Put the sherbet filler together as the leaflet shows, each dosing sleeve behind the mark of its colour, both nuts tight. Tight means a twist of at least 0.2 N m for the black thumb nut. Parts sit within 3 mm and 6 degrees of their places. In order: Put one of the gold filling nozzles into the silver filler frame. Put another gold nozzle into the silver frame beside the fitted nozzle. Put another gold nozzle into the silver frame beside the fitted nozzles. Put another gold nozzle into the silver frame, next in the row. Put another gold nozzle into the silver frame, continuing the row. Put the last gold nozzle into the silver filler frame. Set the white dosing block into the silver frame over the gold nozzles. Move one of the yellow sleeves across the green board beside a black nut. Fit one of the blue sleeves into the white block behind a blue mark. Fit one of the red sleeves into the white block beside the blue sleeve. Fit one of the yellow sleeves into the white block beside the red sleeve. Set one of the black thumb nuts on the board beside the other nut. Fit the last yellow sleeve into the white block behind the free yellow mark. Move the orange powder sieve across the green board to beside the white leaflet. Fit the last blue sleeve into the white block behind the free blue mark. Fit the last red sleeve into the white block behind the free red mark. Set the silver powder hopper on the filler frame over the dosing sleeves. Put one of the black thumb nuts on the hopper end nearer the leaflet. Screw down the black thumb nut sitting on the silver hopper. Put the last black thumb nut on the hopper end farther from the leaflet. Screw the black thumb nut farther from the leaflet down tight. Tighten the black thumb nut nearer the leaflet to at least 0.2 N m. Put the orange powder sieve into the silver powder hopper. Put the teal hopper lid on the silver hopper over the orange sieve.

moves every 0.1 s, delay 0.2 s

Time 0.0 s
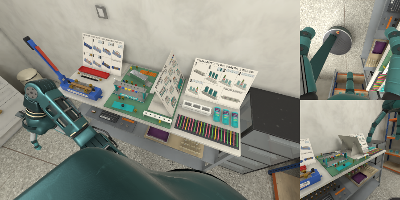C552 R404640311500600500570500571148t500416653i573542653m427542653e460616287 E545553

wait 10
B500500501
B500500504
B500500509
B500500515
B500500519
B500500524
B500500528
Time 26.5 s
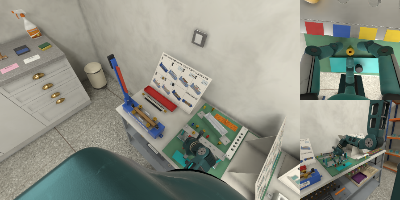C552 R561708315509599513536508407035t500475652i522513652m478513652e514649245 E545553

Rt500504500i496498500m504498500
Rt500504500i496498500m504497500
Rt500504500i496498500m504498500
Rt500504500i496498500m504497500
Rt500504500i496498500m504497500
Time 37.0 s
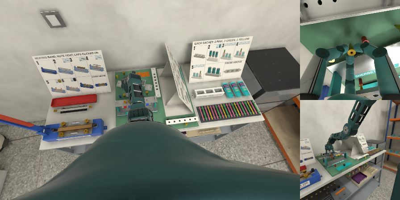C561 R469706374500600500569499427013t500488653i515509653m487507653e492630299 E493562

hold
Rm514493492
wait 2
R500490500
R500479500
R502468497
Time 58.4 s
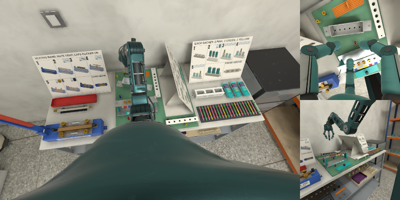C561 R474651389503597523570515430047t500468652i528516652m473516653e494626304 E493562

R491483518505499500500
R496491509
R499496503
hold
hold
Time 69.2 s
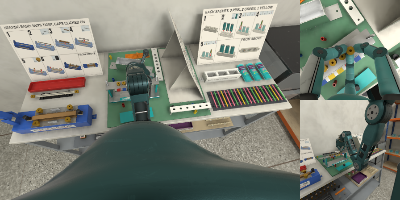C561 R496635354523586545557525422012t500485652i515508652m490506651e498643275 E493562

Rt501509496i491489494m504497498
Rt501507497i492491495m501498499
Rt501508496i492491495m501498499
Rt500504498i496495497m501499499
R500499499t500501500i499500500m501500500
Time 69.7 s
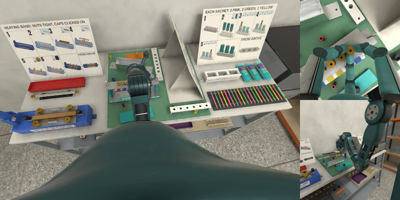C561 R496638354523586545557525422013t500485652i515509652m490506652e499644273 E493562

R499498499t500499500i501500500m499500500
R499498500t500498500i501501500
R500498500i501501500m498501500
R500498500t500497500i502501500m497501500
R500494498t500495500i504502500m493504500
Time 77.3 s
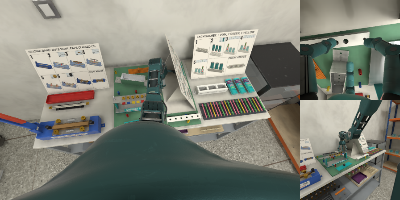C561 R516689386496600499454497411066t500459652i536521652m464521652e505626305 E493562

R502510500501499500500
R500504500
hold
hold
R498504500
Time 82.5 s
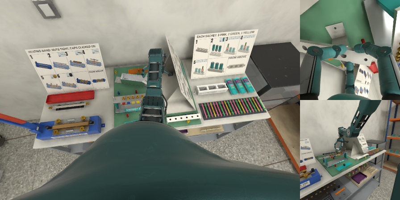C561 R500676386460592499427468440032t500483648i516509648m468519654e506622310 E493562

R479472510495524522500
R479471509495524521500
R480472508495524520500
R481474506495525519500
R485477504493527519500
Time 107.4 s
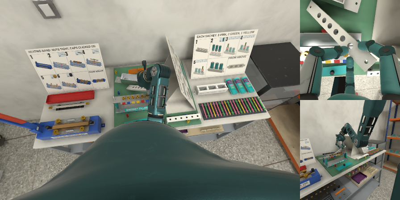C561 R499667362503598521593505464025t500488646i524514652m480511650e506639284 E493562

R500503499
hold
hold
hold
hold
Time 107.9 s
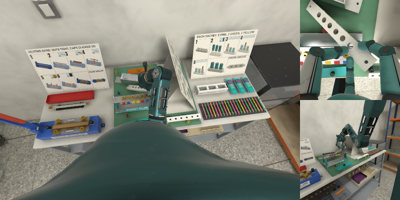C561 R499669362501598522593507464025t500488646i524514652m480511650e507640283 E493562

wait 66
Rt500498501i480489490m516491492
R500500501t500491503i490494495m506496497
Rt500482505i501500499m495503501
Rt500481505i505503500m491505502
Rt500487504i506503501m490506503
hold
Rt500495501i505503501m494503501
Rt500492500i507504500m493504500
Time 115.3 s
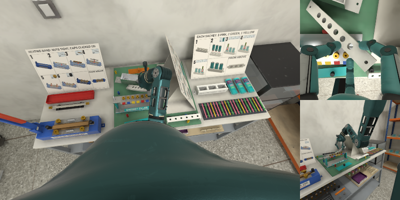C561 R499669362501598522593507464046t500468652i527516652m473515652e507640283 E493562

R501500499t500492500
hold
hold
hold
R499499500
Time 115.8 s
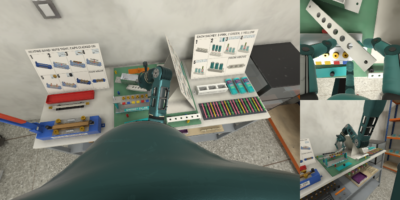C561 R499669362501598522593507464064t500460653i535520652m465520653e507640283 E493562

R499498500
R500493499
R500486497
R498483498499503498500
R493485503497508495500
R487493510494514492500
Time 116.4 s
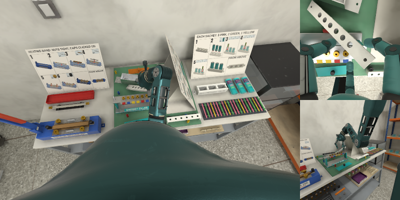C561 R499666361501598522593507464066t500459653i536521652m464521653e507640283 E493562

R482501517491519488500
R479508520489522486500
R479512522490523485500
R480514521491522485500
R481515520491522485500
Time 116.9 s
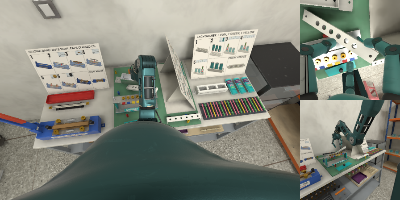C561 R493664366520598507580487442066t500459653i536521652m464521653e499635293 E493562

R483516518492520486500
R487518515493518488500
R492520511495515490500
R499519505497510493500
R504516500499505496500
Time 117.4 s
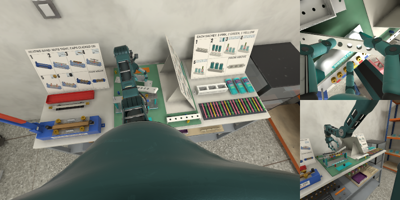C561 R485671375542588479547459422066t500459653i536521652m464521653e486620309 E493562

R504510498500502499500
hold
hold
hold
R502506498
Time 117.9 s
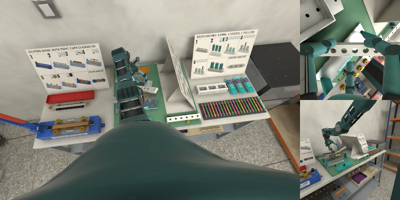C561 R485678376546584472536454419066t500459653i536521652m464521653e483614314 E493562

R504512496501499500500
R505514495
R505511496
R504506498
hold
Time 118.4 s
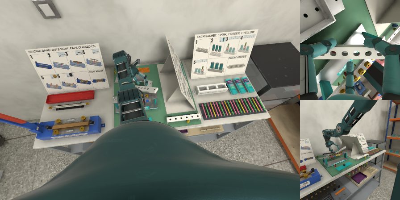C561 R486682374546585473537455419066t500459653i536521652m464521653e484616312 E493562

hold
Rt500503500i498499500m503498500
Rt500509500i493496500m508495500
Rt500512500i490494500m511494500
Rt500512500i490494500m511493500
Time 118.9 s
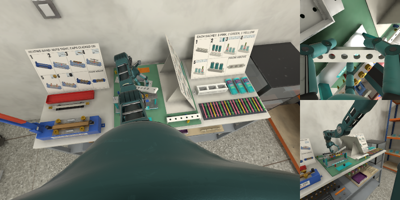C561 R487683374546585473537455419064t500460653i535520652m465520653e485617312 E493562

Rt500511500i490494500m501500499
Rt500504498i495497498m508496497
Rt500510495i487493494m518490492
Rt500510494i487493492m521488491
Rt500512494i486492492m523487490
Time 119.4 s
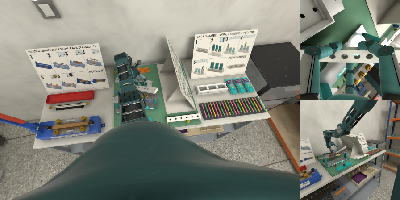C561 R487683374546585473537455419044t500472653i524514652m470518653e485617312 E493562

Rt500512495i485491492m525486489
Rt500512495i484491492m528484486
hold
Ri485492493m528484487
R500498500t500510496
R500491500i486493493
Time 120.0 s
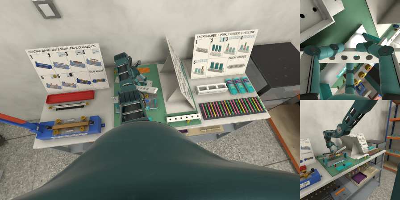C561 R487683374546585474537455419037t500477649i520511649m470518653e485617312 E493562

R499483500
R498474498500496503500
R496468494500492507500
R495467487500487514500i486493494
R494469482500482519500i486494494
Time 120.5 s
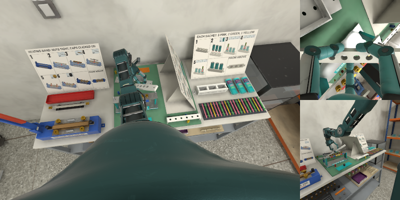C561 R487676373544586475541456420037t500477649i520511649m470518653e485619310 E493562

R494472479501479521500i486494494
R493474479501478521500i485494493
R492479478501478521500i485494493
R492485478501478520500i485494493m528484486
R493496479500481516500i485494493
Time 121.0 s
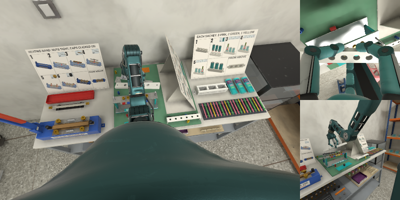C561 R483661365520597489577478440037t500477649i520511649m470518653e493628302 E493562

R495506482500485512500i485495493
R497513488500491507500i485495493
R499515494499496503500i485495493
R499511498i485495494m529484486
Ri485496494
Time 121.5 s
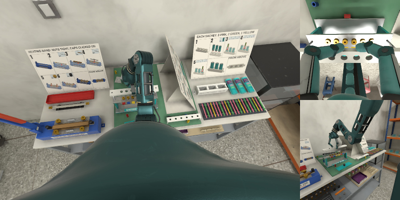C561 R480662356501600493593497462037t500478649i520511649m469518653e499634295 E493562

Ri485496494
Ri485496493
Ri485496493
R499502500i485496494
R499504500500500499500i485497494
R499506500i485497494
R499505500i485497494
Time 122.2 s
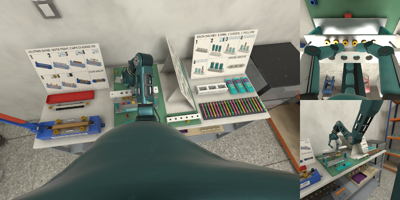C561 R479664356501600492593497462037t500478649i520511649m469518653e499634294 E493562

R499505499t499509497i485497494
R499504500i485497494
R500505500i485497494
R500505500i485498494
R500505499i485498494
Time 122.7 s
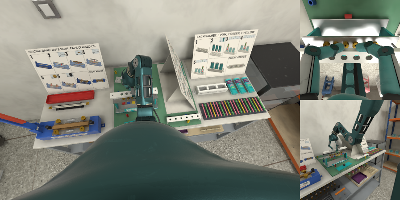C561 R479667356501600492593496463037t500478650i520511649m470518653e499635293 E493562

R500504500i485498494
R500505500t499508496i485498494
R500505500t499508496i485498494
R500505500t499508496i485498494
R500505500t499508496i485498494
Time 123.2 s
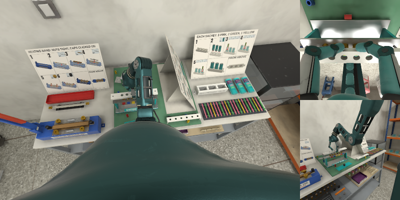C561 R479670356501600492593496463037t500478650i520511649m469518653e499635292 E493562

R500505500i485499494m529484485
R500505500t499508497i485499495
R500504501t499508497i485499495
R500504501t499508497i485499495
R500504501t499508497i485499495
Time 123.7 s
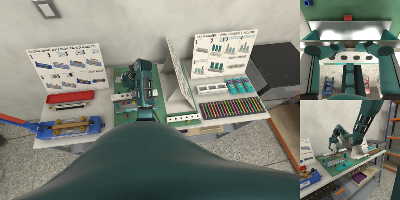C561 R479673356501600492593496462037t500477649i520511649m470518653e499636291 E493562

R500505501t499508497i485499495
Rt499507497i485500495
Rt499507497i485500495
Rt499507497i485500495m530484485
Rt499507497i485500495
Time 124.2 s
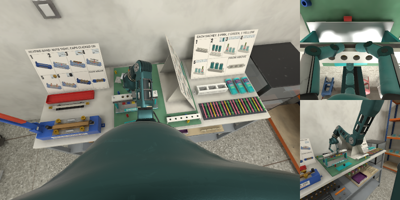C561 R479675356501600492593496463037t500478650i519511649m469518653e499636291 E493562

R499500501t499505498i490498496m523487490
Rt500502499i496500499m508495498
R500500500t500499500i501500500m499500500
Rt500498500i501501500
Rt500498500i502501500m499500500
Rt500497500i502501500m499500499
Rt500492501i508504501m497502499
Rt500485502i516509502m491505499
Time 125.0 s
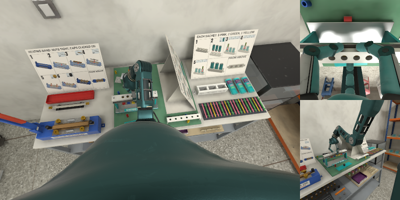C561 R479675356501600492593496463042t500476650i521512650m466519653e499636291 E493562

Rt500485502i516509502m492504500
Rt500489502i511506502m496502500
Rt500494501m501499500
Rm503498500
hold
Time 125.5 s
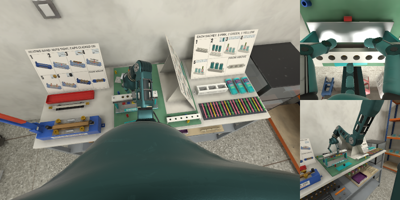C561 R479675356501600492593496463071t500459652i537521652m459524653e499636291 E493562

hold
R499500500
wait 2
R501495501
R501490500
R501487500
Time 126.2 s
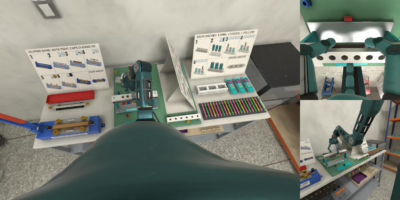C561 R479675356501600492593496463070t500457652i538522652m462522653e499636291 E493562

R500488500
R500492500
hold
hold
hold
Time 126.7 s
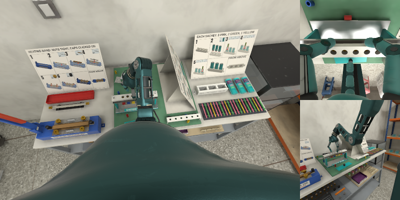C561 R479670356501600492593496462070t500457652i538522652m462522653e499635292 E493562

R504491497502501501500
R511483492505503503500t500503500i498499500m503498500
R524484482510508505500t500508500i493496500m507496500
R536492471515511508500t500512500i490494500m511494500
R544502463518513510500t500512500i490494500m511494500
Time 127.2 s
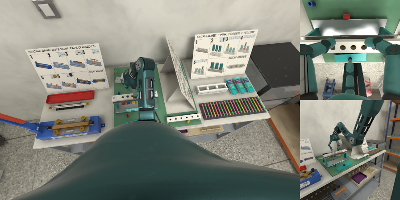C561 R482666354498600497592500460068t500458653i537521652m463521653e500636290 E493562

R547511460519514511500t500512500i489494500m511494500
R547517461519515511500t500502499i497499499m503498499
R545520465519515511500t500508497i489494496m511494496
R544522467518516511500t500503500i497498500m504498500
R545524468518516511500t500504499i495497498m505497498
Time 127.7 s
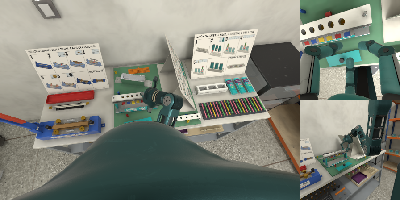C561 R504669337483594531577532444039t500473652i525514652m476514652e504647257 E493562

R548523470518517511500t500509497i489494495m511494495
R550522473517517511500t500498501i501501501m499501501
R552522476516516512500t500504499i495497499m506497498
R552522479515516512500t500496503i506503504m494504504
R553522481515516513500t500503499i497498499m503498499
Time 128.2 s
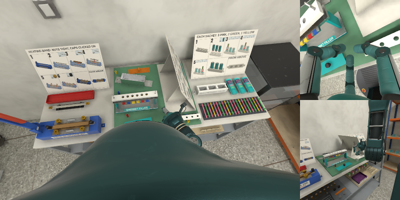C561 R528679323479574564550564442021t500479651i516509649m485509650e492646243 E493562

R552522482514515513500t500497502i504502503m495503503
R547523487513514512500i503502502
R540524493511512511500
R533523497509510509500
R526520499507508507500
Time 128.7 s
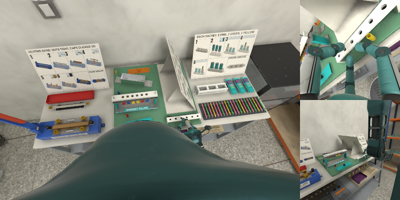C561 R553689315483550585518586453028t500477652i519511652m481511652e505647250 E493562

R516514501504505505500
R507506501501503502500
hold
hold
R500500500500500500500
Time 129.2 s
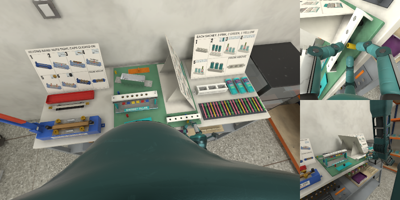C561 R562696315488540591505591460030t500477653i520512653m480511653e522644251 E493562

hold
hold
hold
R499500504
R498500508
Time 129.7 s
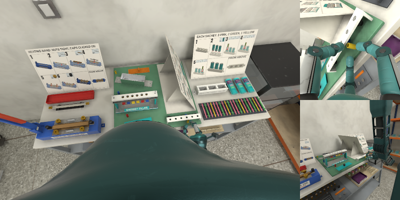C561 R562696315488541591505591460030t500477653i520512653m480512653e522644251 E493562

R497500511
R498500512
R498500511
R498500510
hold
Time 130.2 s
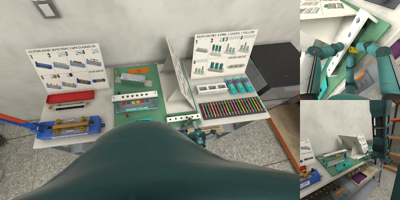C561 R562696320488541591505591460030t500477653i520512653m480512653e521645252 E493562

R499501502t500501500i499499500m501499500
Rt500504499i495497498m505497498
R501501500t500502500i498499500m502499500
Rt500504499i495497498m504497498
Rt500501501i499500501m500500501
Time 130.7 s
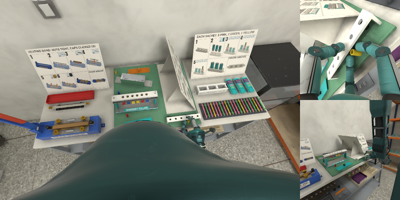C561 R561696322488541591505591460025t500479652i518510652m482510652e522644253 E493562

Rt500504500i496498500m503498500
Rt500504500
Rt500505500i496498500m504498500
Rt500505500i496498500m504498500
Rt500505500i500500501m499500500
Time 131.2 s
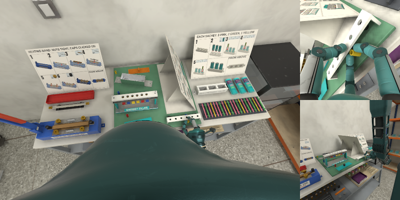C561 R561697322488541591505591460017t500484652i514508652m485509652e522644253 E493562

Rt500502499i497498498m503498498
Rt500504497i492495495m507496496
Rt500507495i488493493m512493494
Ri490494494
hold
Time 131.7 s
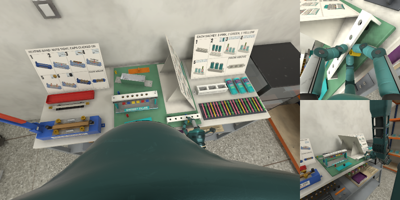C561 R561696322488540591505591460013t500486652i512507652m486508652e522644253 E493562

hold
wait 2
R500501497
R500501495
R501501493
R501501493t500505498i490495495m510495495
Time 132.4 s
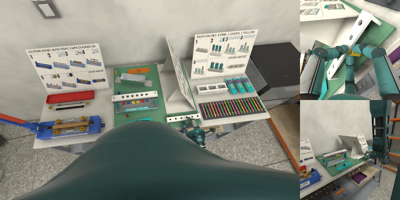C561 R562696322488540591506591460011t500488651i512507652m487507652e522644253 E493562

R500500500t500504499
hold
hold
hold
Rt500499500
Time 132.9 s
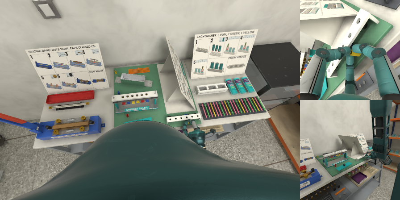C561 R561696321488540591505591460007t500494649i512507652m487508652e522644253 E493562

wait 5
Rt500503499i486492492m514492492
Rt500503498i485492491m515491491
Rt500503498
hold
hold
R500495500
R500490501
R499488500
R499488500
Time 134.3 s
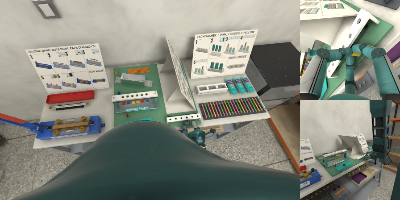C561 R562696321488541591505591460005t500496647i512507651m487507652e521645253 E493562

R500488500
R499487500
R494485502501500500500
R486482504
R475479508
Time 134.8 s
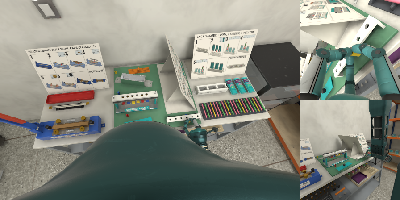C561 R561689321488541590506591460005t500496647i512507651m487507652e515646252 E493562

R467479510
R469487509500501500500i485492491
R477496507
R488506504
R495511502
